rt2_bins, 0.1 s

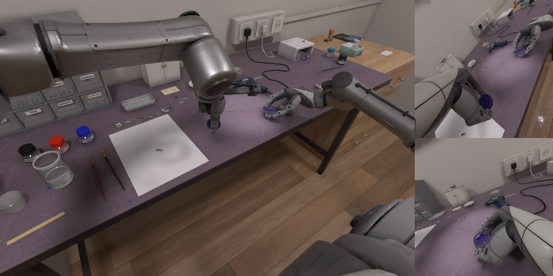R 543 -584 773, 25 78 -57, 95 -30 1, 33, tips 14 25 134, 26 72 136, 7 75 135, -11 47 60. L 507 -309 858, 0 0 -100, -87 50 0, 18, tips 15 -27 134, 16 -73 135, 7 -48 68, -11 -47 60. Camera 124 -49 1230, 62 -39 -68, -53 -85 0

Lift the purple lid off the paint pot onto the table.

0 128 128 128 128 128 128 208 130 114 130 129 134 130 128 135 130 128 128 128 128 128 128 128 128 128 249 128 128 128 128 128 128 128 128 128 128 128 128
